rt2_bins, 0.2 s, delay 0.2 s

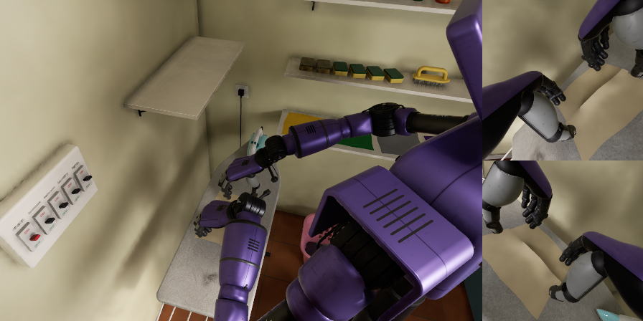R 737 236 941, -1 -1 -100, 59 81 -2, 89, tips 27 24 218, 36 139 219, 7 139 219, -22 140 213, -48 143 191. L 597 410 942, -1 -1 -100, -87 -50 1, 88, tips 26 -25 218, 37 -139 219, 7 -139 219, -22 -140 213, -48 -143 191. Camera -97 732 2089, 63 -37 -69, -50 -87 2

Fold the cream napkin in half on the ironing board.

0 128 128 128 128 128 128 150 128 139 128 128 118 128 128 118 128 128 118 128 128 118 128 128 127 128 128 128 128 150 128 117 128 128 138 128 128 138 128 128 138 128 128 137 128
